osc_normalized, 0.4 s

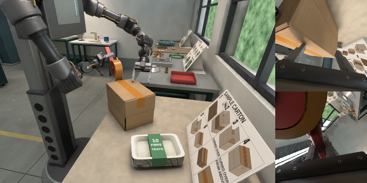R 280 202 319, 59 78 21, -42 51 -75, 22. L 510 59 208, -3 -72 -69, 100 -2 -2, 88. Base. Camera 631 -843 589, -14 88 -45, 99 16 2

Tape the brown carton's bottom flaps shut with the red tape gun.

[0.147, -0.189, 0.168, 0.280, 0.225, -0.005, 0.99, 0.000, 0.000, 0.000, 0.000, 0.000, 0.000, -0.60, 0.000, 0.000, 0.000]
